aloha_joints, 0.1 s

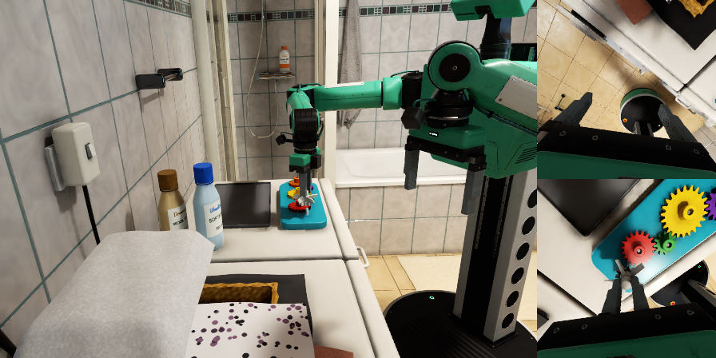R joints 85 41 -88 106 -94 90 -58, 564 -171 107, 0 0 -100, -84 -54 0, 17. L joints 86 50 -63 97 -90 114 -133, 592 314 276, 0 0 -100, 0 -100 0, 110. Torso joints 603. Camera 1095 729 533, -39 -85 -35, -90 43 -4
[1.505, 0.871, -1.098, 1.694, -1.563, 1.994, -2.327, 1.00, 1.487, 0.718, -1.531, 1.850, -1.640, 1.571, -1.005, 0.16, 0.603]

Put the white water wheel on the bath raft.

[1.505, 0.872, -1.098, 1.695, -1.562, 1.994, -2.327, 1.00, 1.480, 0.712, -1.535, 1.855, -1.648, 1.565, -0.989, 0.00, 0.603]
